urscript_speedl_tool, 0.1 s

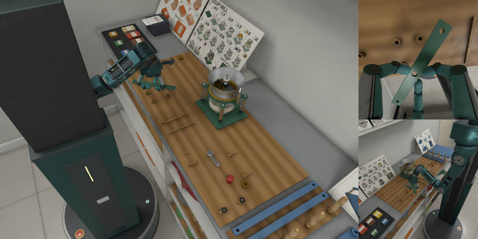R -113 779 861, 1 100 0, -18 0 -98, 27, tips 0 -26 136, 16 9 136, -17 10 135. Base. Camera 864, 0 76 65, 100 0 0

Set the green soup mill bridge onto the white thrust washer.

speedl(in_tool([0.119, 0.001, -0.129, -0.04, 0.01, 0.36]), a=5)
rq_move(234)
set_thumb([0.000, 0.000, 0.000])
set_index([0.000, 0.000, 0.000])
set_middle([0.000, 0.000, 0.000])
set_base([0.000, 0.000, 0.00])
